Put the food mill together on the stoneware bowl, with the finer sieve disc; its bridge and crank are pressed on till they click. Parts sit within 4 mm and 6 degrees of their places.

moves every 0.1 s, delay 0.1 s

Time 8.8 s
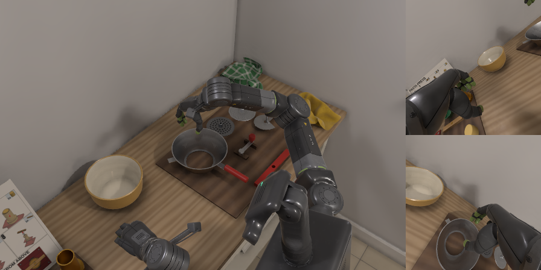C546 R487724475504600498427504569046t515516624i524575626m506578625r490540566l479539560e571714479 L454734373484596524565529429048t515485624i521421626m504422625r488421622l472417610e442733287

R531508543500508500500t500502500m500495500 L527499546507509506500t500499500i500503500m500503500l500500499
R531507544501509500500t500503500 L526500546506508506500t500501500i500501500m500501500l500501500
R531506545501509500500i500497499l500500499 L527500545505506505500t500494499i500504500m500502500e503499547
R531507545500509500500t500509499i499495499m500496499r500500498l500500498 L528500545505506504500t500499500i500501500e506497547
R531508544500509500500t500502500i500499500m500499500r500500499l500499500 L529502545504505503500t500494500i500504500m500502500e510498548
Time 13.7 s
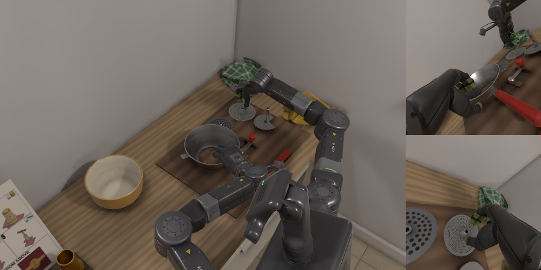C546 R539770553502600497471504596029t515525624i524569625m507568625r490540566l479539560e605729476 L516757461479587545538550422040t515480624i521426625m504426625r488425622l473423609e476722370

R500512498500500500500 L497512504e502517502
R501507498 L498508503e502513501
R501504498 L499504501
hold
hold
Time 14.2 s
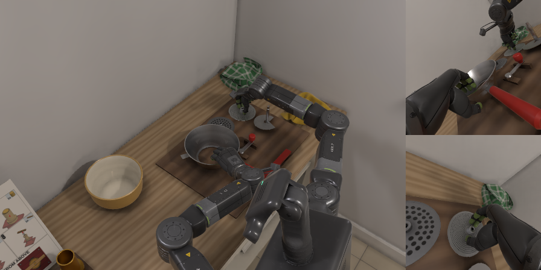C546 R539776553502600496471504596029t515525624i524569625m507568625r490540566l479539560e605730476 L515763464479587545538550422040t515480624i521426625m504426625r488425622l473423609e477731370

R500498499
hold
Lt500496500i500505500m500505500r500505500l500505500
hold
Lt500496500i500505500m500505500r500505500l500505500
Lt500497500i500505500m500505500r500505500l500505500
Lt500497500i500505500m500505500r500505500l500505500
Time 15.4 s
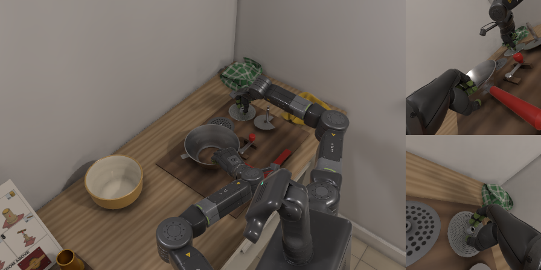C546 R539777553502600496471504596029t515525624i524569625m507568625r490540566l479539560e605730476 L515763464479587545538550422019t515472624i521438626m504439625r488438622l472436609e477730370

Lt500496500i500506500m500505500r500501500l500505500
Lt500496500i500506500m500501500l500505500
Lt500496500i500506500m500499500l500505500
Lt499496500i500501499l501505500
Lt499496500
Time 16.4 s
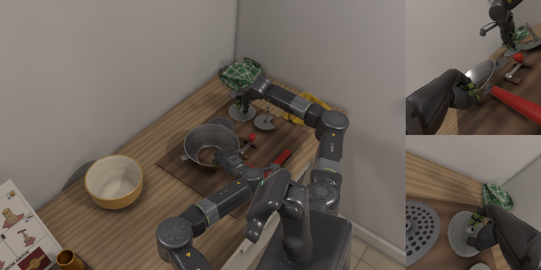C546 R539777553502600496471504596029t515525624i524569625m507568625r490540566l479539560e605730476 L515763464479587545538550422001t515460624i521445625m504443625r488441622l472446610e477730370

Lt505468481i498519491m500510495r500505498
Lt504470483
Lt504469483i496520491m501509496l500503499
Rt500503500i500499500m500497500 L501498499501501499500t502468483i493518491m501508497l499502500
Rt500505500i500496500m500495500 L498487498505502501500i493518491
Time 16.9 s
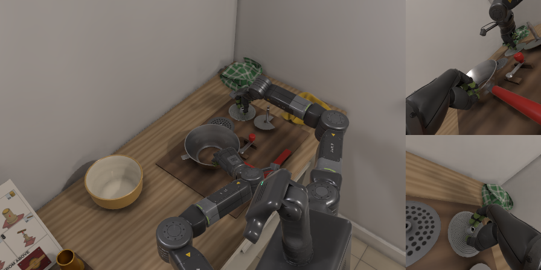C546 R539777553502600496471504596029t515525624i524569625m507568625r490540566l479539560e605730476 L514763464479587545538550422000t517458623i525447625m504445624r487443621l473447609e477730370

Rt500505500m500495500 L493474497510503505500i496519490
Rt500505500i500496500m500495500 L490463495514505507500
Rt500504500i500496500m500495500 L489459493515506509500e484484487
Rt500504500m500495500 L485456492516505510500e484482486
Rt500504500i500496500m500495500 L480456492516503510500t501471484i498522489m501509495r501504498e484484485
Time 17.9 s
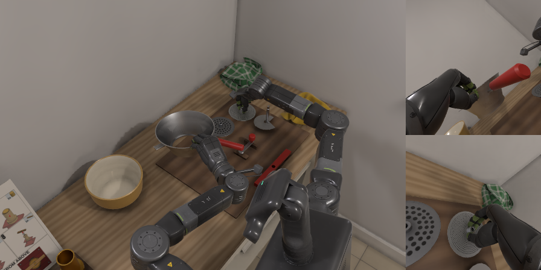C546 R539777553502600496471504596010t515534624i524560625m506558625r490540565l479539559e605730476 L490732457455559567526581447000t517456623i520444625m504445625r488443621l472448609e462719357

Rm500493497r500500497 L455497486501481501500e497500497
Ri499495498r500500497l501501497 L454495485501480501500t500473485r500503499e497497496
Rt501512496r500500497 L453494484501480501500e497496496
Rr500500497l500500498 L454493483501481500500e497497496
Rr500500497l500500498 L456495484500481500500e498499497
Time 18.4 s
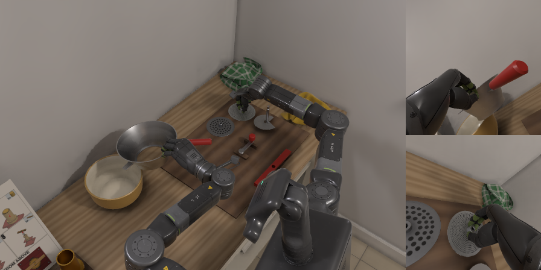C546 R539777553502600496471504596009t516535624i524561625m506558625r490540561l479540555e605730476 L467731449437558551541581458000t517456623i520444625m504445625r487443621l472448609e460719354

L456495484500481501500e499500499
Rr500501498l500501498 L457497485501481501500t499473486r501503499e500500500
L465504489501482501500
L476509495501484501500
Rt500512496r499501499l500501499 L489515501500487501500e513519518
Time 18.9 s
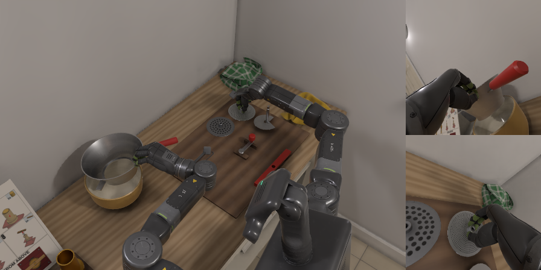C546 R539777553503600496471504596009t516535624i524561625m506558625r491541558l479541552e605730476 L446732442424559527553580473000t516456623i520444625m504445625r488443621l472448609e459719353

L497516504500491501500e514523518
L501511503500495501500e510517512
Rt499512496i499494498r500501499l500501499 L502502500501498502500t498474486
L501498498
hold
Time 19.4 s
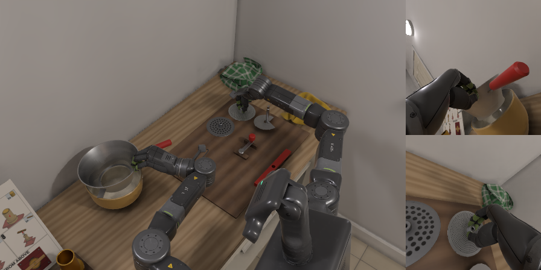C546 R539777553503600496471504596009t516535624i524561625m506558625r490542556l478542551e605730476 L444738443421558518555581480000t516457623i520444625m504445625r488443621l472448609e463726359

hold
L502508499501501505500e502513502
L503519500501501508500e504525503
L503527500501500509500e505532503
L503526500501500508500e506530503
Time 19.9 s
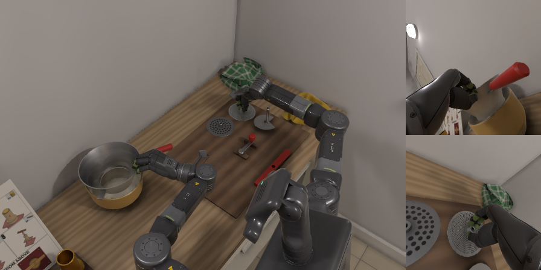C546 R539777553502600496471504596009t515535624i524560625m506558625r490542556l478542551e605730476 L445743443417553519550584480000t516457623i519444625m504445625r488443621l472448610e464731359

L503521499t497474487i500523489m500510494e506525502
L502515499e505519501
L501510499e505515501
L501508498501500501500e504513501
hold
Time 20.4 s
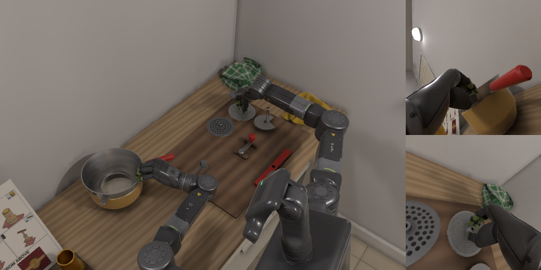C546 R539777553502600496471504596009t515535624i524560625m506558625r490542556l478542551e605730476 L445753444415549519546587480000t516457623i520445625m503445625r488443621l472448610e466743359

hold
L500500498
hold
hold
L500498499t496475487
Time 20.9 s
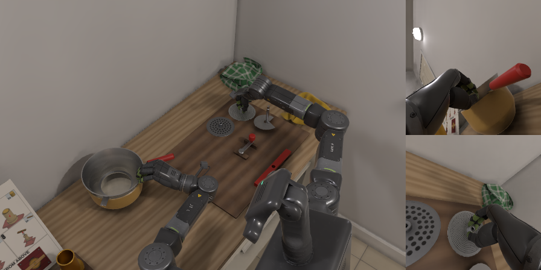C546 R539777553502600496471504596009t515535624i524560625m506558625r490542556l478542551e605730476 L445753444415549520545587481000t516457623i520445625m503445625r488444621l472448609e466745359

hold
hold
hold
R500483499500499500500 Lt498478489i500521490m501509495
R500466499 Lt498490496i500510496m501504498r500501500
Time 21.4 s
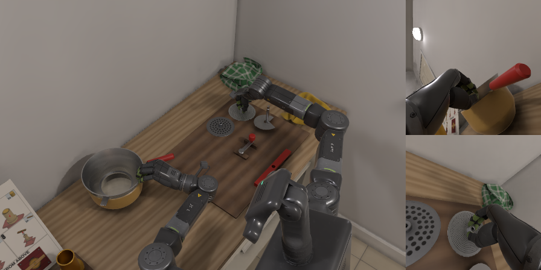C546 R539776553503600496471504596009t515535624i524560625m506558625r490542556l478542551e605730476 L445753444415549519545587481000t516457623i520445625m503445625r488444621l472448609e466745359

R501451499500498500500i498493498r500501499 Lt500501500i501500500m500499500r500499500
R501446497500498500500 Li501499500r500499500l500499500
R498444495500497500500t499514496m500492497 L501498498500500500500t500501500i500499500m500499500r500498500l500498500
R492447492500496500500t500516494i499492497 L502496498t499502500i500499500m500498500r500498500l500497500e502505501
R482454483500495500500t500517494i499491497m499491496 L506485498t499504500i500497500m500496500r500496500l500495500e503505502
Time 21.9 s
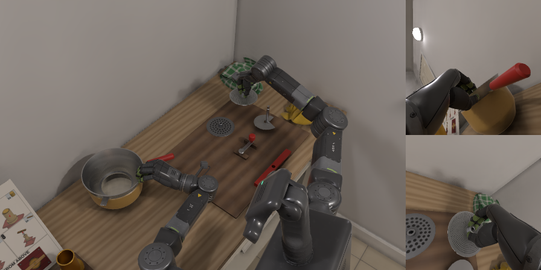C546 R538752552503600496467504594009t515535624i523560625m507558626r490543555l478542551e602727477 L445753444415549519545587480002t516459623i520442626m503443625r488442621l472447609e466745359

R472464473500493500500m499491496 L510475498t499511500i500492499m500492500r500491500l500490500
R464478466501492500500 L512466496500502500500t500511501i501493499r500493500
R460490463500492500500 L508466493499504499500t500508501i501496500m501496500r500497500l500493500
R457497461500492499500 L496474487497509497500l500494500
R456498461500492500500e483497503 L485483482495514496500e469489466
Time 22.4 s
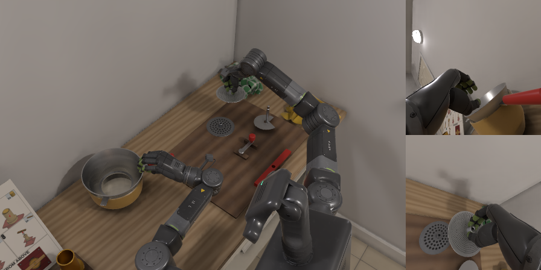C546 R522740537503600497456504589008t515535624i524560625m506558626r490543555l478542551e595724479 L449740442416550522546586477021t515471624i521434625m504435625r488434621l472436609e465742359

R457497462500492500500 L478490479494517496500r500500501e465491456
R459495463500492500500 L478492479494518496500e468494453
R460496463500492500500 L477494479494518495500e472496450
R460497462500492501500 L477493479495518495500e476494448
R461498461499492501500 L477493479495518495500
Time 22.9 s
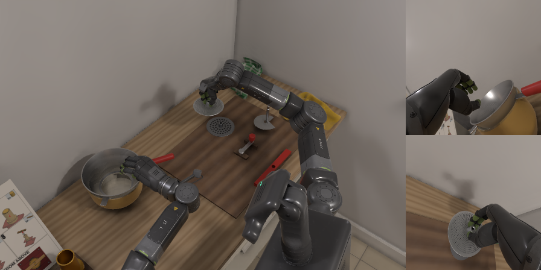C546 R499739518504600498443504582008t515535624i524560625m506558626r490543555l478542551e585723480 L438736433430560540542579455022t515472624i521435626m504435625r488434622l472432609e449738337

R461499461499492500500 L477494479494518495500
R460498462500492500500 L477494480494518495500
R460497462500492500500 L476495481494518495500
R459496462500492500500 L476495481494518495500e494483456
R459495462500492501500 L476494480494518495500e497478459
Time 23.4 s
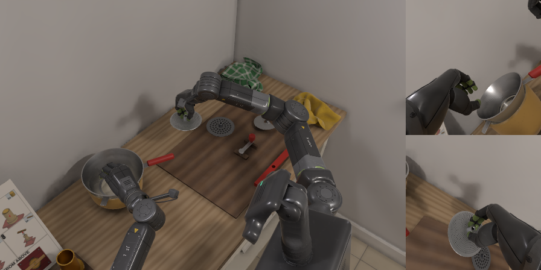C546 R478739499504600498432505573008t515535624i524560625m506558626r490543555l478542551e570722480 L426734424451570552531569435022t515472624i521435626m504435625r488434622l472432609e441734311

R459495462500492501500 L476494480494518495500e500474463
R461495463500492501500 L477494480495518495500e503469468
R468497469500493500500 L481496483496515496500e504470478
R474498474500495500500 L484495486497512496500e504474487
R477498478500496500500 L487496489496510497500e503481494
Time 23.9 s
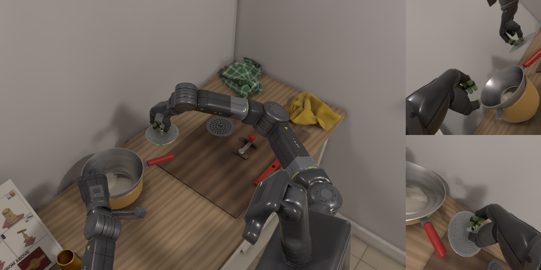C546 R457738480504600498422505563008t515535624i524560625m506558626r490543555l478542551e550719474 L415733415475579556513560421022t515472624i521435626m504435625r488434622l472432609e442717292

R476498478500495501500 L485495489496510497500
R474498475500494501500 L484496488496511497500
R471497472501494500500 L483496487496513496500
R467497468501493500500 L482497485495515496500
R463498466500493501500 L480495483495517496500
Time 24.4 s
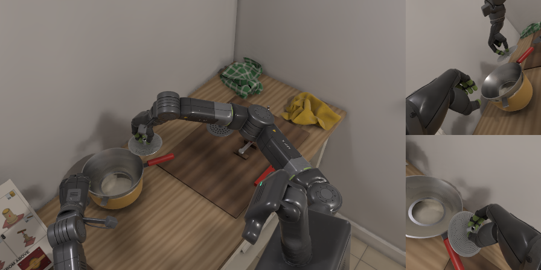C546 R444738468505600499417504556008t515535624i524560625m506558626r490543555l478542551e539718469 L407731410489583554501554416022t515472624i521435626m504435625r488434622l472432609e442719292

R462499464500492501500 L478494482495519495500
R462498463500492501500 L479495482494519495500
R465504466500493500500 L482496485495516496500
R469512471500494500500 L487496489496512498500
R480524481500496501500 L493497493497507499500
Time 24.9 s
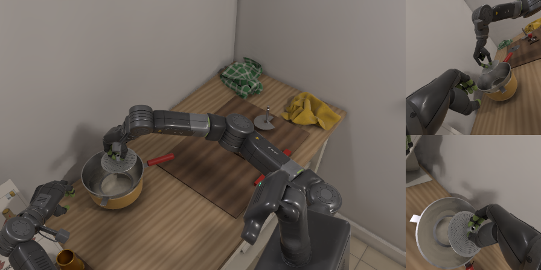C546 R423740449505600499410505543008t515535624i524560625m506558626r490543555l478542551e519716454 L396730401512588546478548415022t515472624i521435626m504435625r488434622l472432609e441721310

R492532492
R499532499
R500527500
R501519500
R501514500
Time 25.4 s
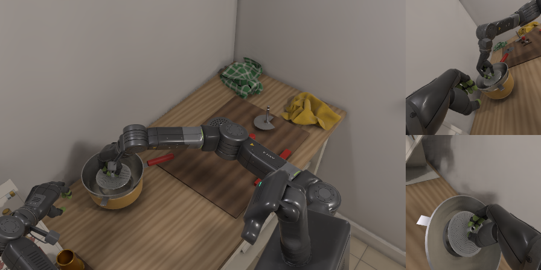C546 R420754447504600499409504542008t515536624i524560625m506558626r490543555l478542551e519723454 L396729400514589544476546415022t515472624i521435626m504435625r488434622l472432609e442719313

R501507500
R501501500
hold
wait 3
R502498501t501516495i498491497 L503498500
R503498501 L504498501
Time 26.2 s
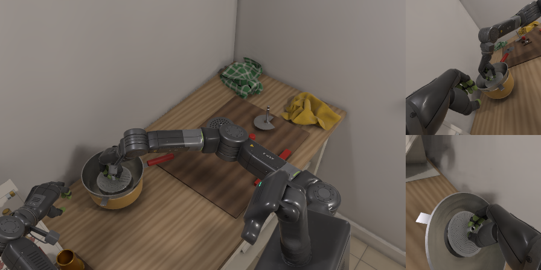C546 R420758447504600499409504542008t515536624i524560625m506558626r490543555l478542551e519725454 L396729400514589544477546414022t515472624i521435626m504435625r488434622l472432609e442719313

hold
hold
hold
R501506500501500499500
R501513500
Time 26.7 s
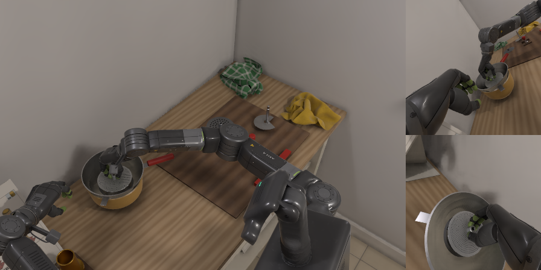C546 R420758447504600499409504542008t515535624i524559625m506557626r490543555l478542551e519725455 L396729401514589544477546414022t515472624i521435626m504435625r488434622l472432609e442719313

R501514500
R501510500
R502508500
R502507500
R502504500 L502499499
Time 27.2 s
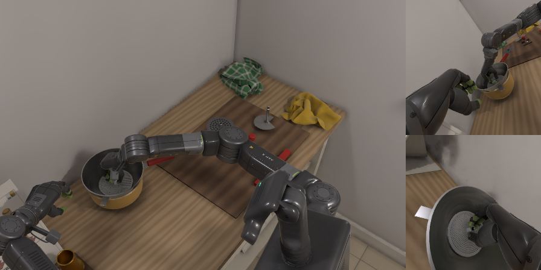C546 R420764447505600500409504542008t515535624i524559625m506557626r490543555l478542551e519728455 L396729401514589544477546414022t515472624i521435626m504435625r488434622l472432609e442719313

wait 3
Rt501508497i499495498m500495498
Rt500499500i500499500m500499500
Ri500501500m500501500
Rt500499500i500502500m500502500
Rt500499500i500502500m500503500
R501499500t500498500i500503500m500503500
Rt500493499i500507500m500508499r500498504l501498502
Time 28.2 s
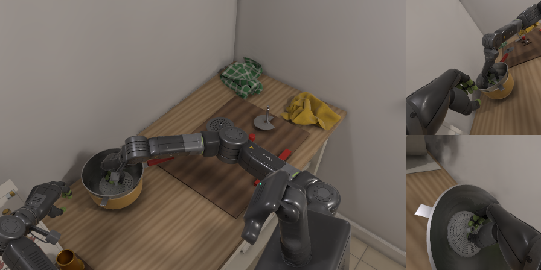C546 R420765447505600500409504542013t515533625i524562625m506560626r490543555l478542551e520729455 L396729400514589544477546414022t515472624i521435626m504435625r488434622l472432609e441719313

Rt500494499r500499503l500499502
Rt500496500i500503500r500498507l500499504
Rr500499504l500499503
Rl501497504
Rr500500502l501498503
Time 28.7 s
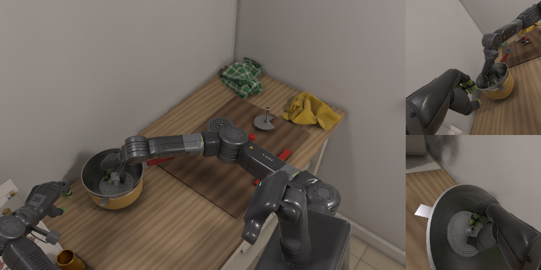C546 R420765448505600500409504542027t515526624i524568625m506568625r490540562l478541555e520729455 L396729400514589544477546414022t515472624i521435626m504435625r488434622l472432609e441719313

R501491500l500500504
R501476501500501500500r500500502
R501459501500502500500r500500502
R502449501500503500500
R510449505500505500500
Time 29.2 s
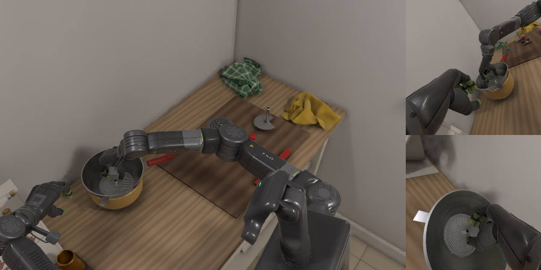C546 R420754448505600500410504544026t515526624i524568625m506568625r490540565l478539560e518721453 L396729401514589544477546414022t515472624i521435626m504435625r488434622l472432609e441719313

R522456512500507500500r500500501
R536469520500508500500
R546484525500509500500e531500528
R550495528500509500500
R550499529500509500500
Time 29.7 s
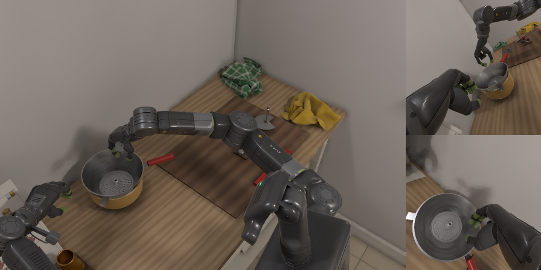C546 R436738457504600500417504555026t515526624i524568625m506568625r490540566l478539560e531716464 L396729400514589544477546415022t515472624i521435626m504435625r488434622l472432609e442719313

R548500529500509500500
R548499529500509499500
R547499528499509499500
R548498528499509500500
R548498528500508500500
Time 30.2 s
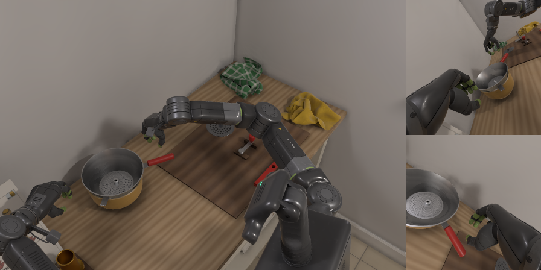C546 R458738470504600499426504567026t515526624i524568625m506568625r490540566l478539560e548718474 L396729401514589544477546414022t515472624i521435626m504435625r488434622l472432609e442719313

R549499528500509499500
R548499527500509499500
R547499528500509499500
R547498528500509500500
R547499527500509500500
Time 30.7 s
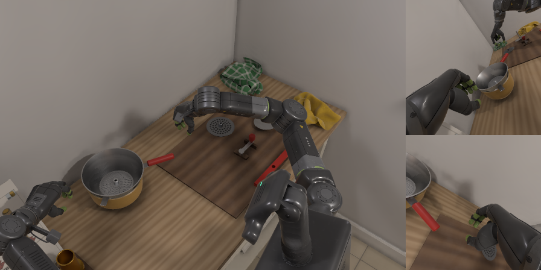C546 R485738487504600498439504579026t515526624i524568625m506568625r490540566l478539560e574721480 L396729401514589544477546414022t515472624i521435626m504435625r488434622l472432609e442719313

R549499526500509500500
R549499527500509499500
R548499527500508499500
R548499527500508499500
R546498526500509500500
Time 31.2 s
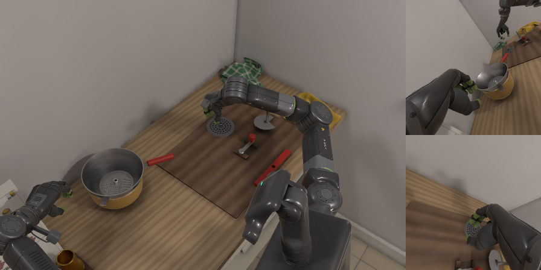C546 R510738501503600497452504587026t515526624i524568625m506568625r490540566l478539560e596723478 L396729401513589544477546414022t515472624i521435626m504435625r488434622l472432609e442719313

R546497526500509500500
R546497526500509500500
R547497527500509500500
R547497527500509500500
R547498526500509500500
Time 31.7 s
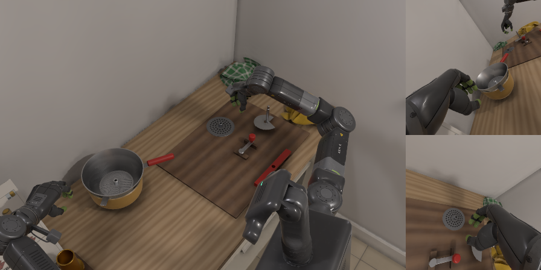C546 R534738516502600496466504594026t515526624i524568625m506568625r490540566l478539560e612725473 L396729401513589544477546414022t515472624i521435626m504435625r488434622l472432609e442719313

R547499526500509500500
R547499526501509499500
R545502524501508499500
R539507520500507500500
R528514514500506500500e514504492
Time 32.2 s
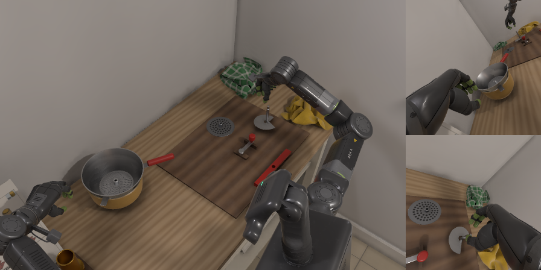C546 R556738528502600496480504598026t515526624i524568625m506568625r490540566l478539560e621726468 L397729401513589544477546414022t515472624i521435626m504435625r488434622l472432609e442719313

R513519506e510505494
R503519501
R500514499
R500508498
R500503498
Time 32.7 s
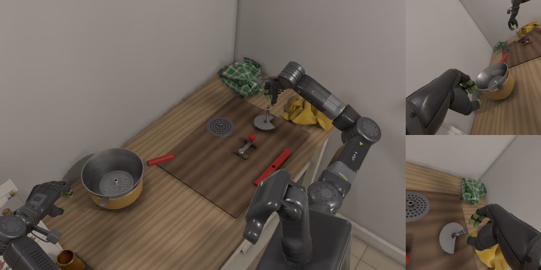C546 R563747533502600496485504599026t515526624i524568625m506568625r490540566l478539560e627727465 L396729401513589544477546414022t515472624i521435626m504435625r488434622l472432609e442719313

hold
hold
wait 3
R499498498
hold
hold
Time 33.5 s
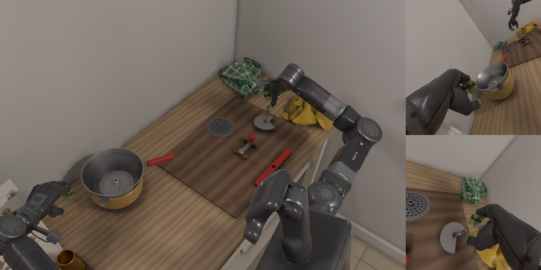C546 R563748532502600496485504599026t515526624i524568625m506568625r490540566l478539560e627727465 L397729401513589544477546414022t515472624i521435626m504435625r488434622l472432609e442719313

hold
R499508499
R498519500
R499527500
R499528500
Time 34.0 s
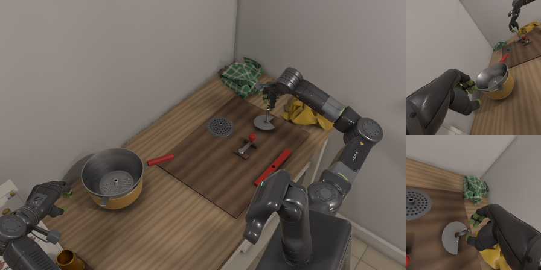C546 R562754533502600496485504599026t515526624i524568625m506568625r490540566l478539560e628727464 L396729401513589544477546414022t515472624i521435626m504435625r488434622l472432609e442719313

R500525499
R500520498
R500514498
R500509498
R501504499
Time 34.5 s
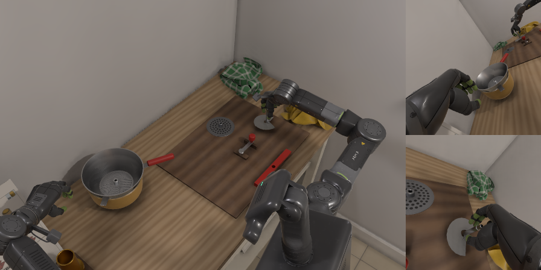C546 R562766533502600496485504599026t515526624i524568625m506568625r490540566l478539560e630727462 L397729401513589544477546414022t515472624i521435626m504435625r488434622l472432609e442719313

R501501499
hold
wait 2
Rt500505500i499496500m500496500
hold
Rt500505500m500496500
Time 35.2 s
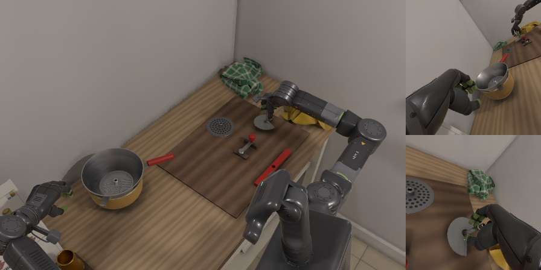C546 R562766533502600496485504599024t515527624i524567625m506567625r490540566l478539560e630727462 L396729401513589544477546414022t515472624i521435626m504435625r488434622l472432609e442719313

Rt500504500i500496500m500496500
Rt500504500m500496500
Rt500504500i500496500m500496500
Rt500504500i500496500m500496500
Rt501500500i500496500m500496500
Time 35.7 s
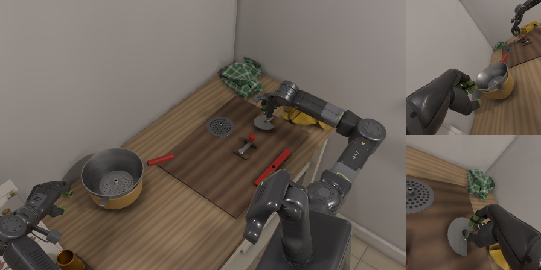C546 R562766533502600496485504599010t515534625i523560625m506559625r490540566l478539560e630727462 L397729401513589544477546414022t515472624i521435626m504435625r488434622l472432609e442719313

Rt500499499i500496500m500496500
Ri500496500m500495500
Ri500496500m500495500
Ri500496500m500501500
Ri500499500m500499499
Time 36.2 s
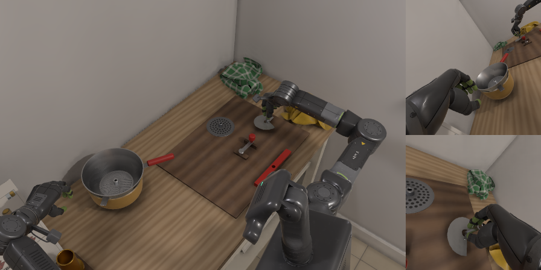C546 R562766533502600496485504599007t515533624i524554625m506554626r490540566l478539560e630727462 L396729401513589544477546414022t515472624i521435626m504435625r488434622l472432609e442719313

Rt501507499i499499499m500497498r500500499l501500499
Rt501510498i499497499m500494498r500500497l501500497
Ri499497499
Ri499496499m500494498r500500497l501500497
Ri499496498r500500497
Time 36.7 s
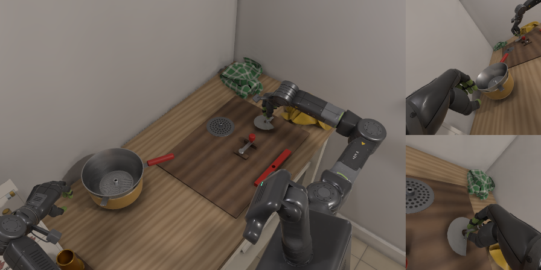C546 R562766533502600496485504599004t515534624i523553625m507554625r490540563l479540557e630727462 L397729401513589544477546414022t515472624i521435626m504435625r488434622l472432609e442719313

Rt500509497l500500498
Rr500500497l500500498
hold
Rr500500497l500501498
hold
R500490498500499501500
R500475498500498501500r499501499l500501498
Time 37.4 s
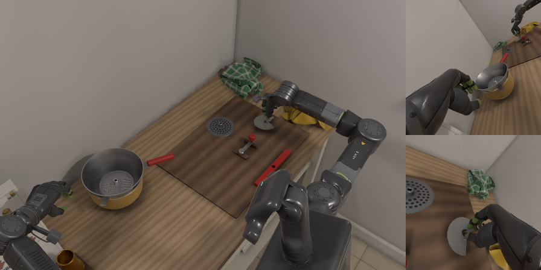C546 R562766533502600496485504599004t515534624i523553625m507554626r491540558l479540553e630727462 L397729401513589544477546414022t515472624i521435626m504435625r488434622l472432609e442719313

R500459497501498500500
R499449497501497500500
R492450493500495500500t500510497m499494497r500501499
R479455487500493500500t500512496i499495498m499493496
R465466480500492500500t500513496r500502499
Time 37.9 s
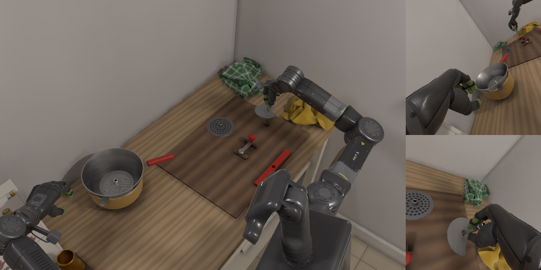C546 R561747531502600497480504598004t515534624i523553625m507554626r490541557l478541551e627727465 L397729401513589544477546414022t515472624i521435626m504435625r488434622l472432609e442719313

R456480475501492501500
R453490472501492501500
R453493470501492501500
R453493470500492501500
R453493469500491501500e470496514
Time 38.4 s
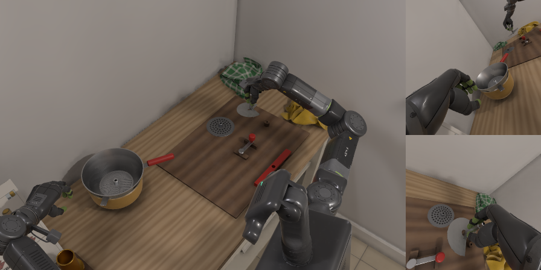C546 R536737518501600498465502594003t516535624i523553625m507553625r490543556l478541551e612726473 L396729401514589544477546414022t515472624i521435626m504435625r488434622l472432609e442719313

R454494470500491500500e469495512
R455493470501492501500e467493511
R454494470501492501500e464495510
R454494470500491501500e464493508
R453495470500491501500e460495507
